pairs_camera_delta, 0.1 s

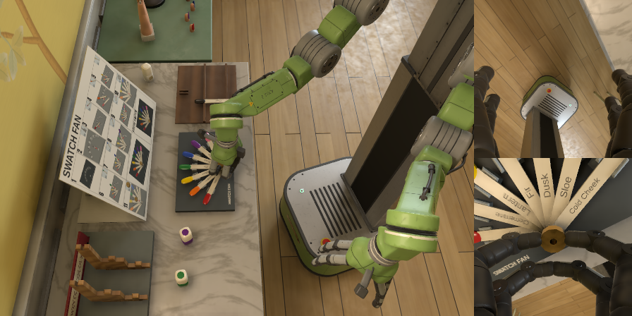R -29 28 1219, -1 51 86, 46 -76 46, 19, tips 18 -16 130, 18 18 130, -18 5 129, -18 -5 129. L 241 251 883, -18 53 83, -83 -54 17, 126, tips 18 74 147, 18 -74 147, -18 -74 147, -18 74 147. Base. Camera 1898, 2 -51 -86

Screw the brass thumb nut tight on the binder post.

R: position x=-2 y=+1 z=-1 rotation rx=-0.1 ry=+4.1 rz=+6.9 grip=-15 thumb thumb_x=+0 thumb_y=+15 thumb_z=-9 index index_x=+0 index_y=-22 index_z=-13 middle middle_x=+0 middle_y=-18 middle_z=-13 ring ring_x=+0 ring_y=+19 ring_z=-14 | L: position x=+0 y=+0 z=+0
